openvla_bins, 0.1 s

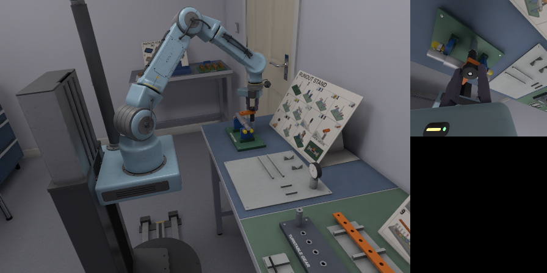R 226 -130 1209, 8 88 46, 83 19 -52, 29. Base. Camera 611, -8 -88 -46

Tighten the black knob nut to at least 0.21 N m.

129 128 127 128 128 128 155 128 128 128
